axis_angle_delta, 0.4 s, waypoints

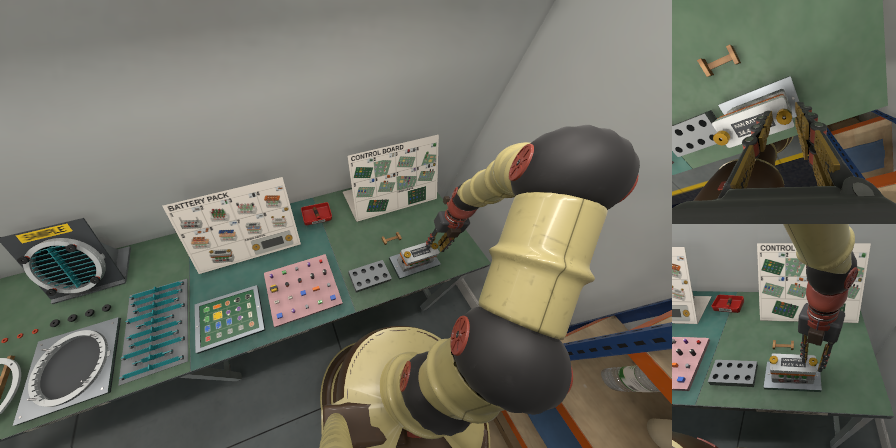R 479 -213 118, 0 0 -100, -4 -100 0, 38. Base. Camera 48 185 932, 55 -3 -83, -5 -100 0

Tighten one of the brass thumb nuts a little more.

position: 0.0 0.1 2.2; rotation: 0.03 -0.27 0.96 0.8
base: 0.0 0.0 0.0
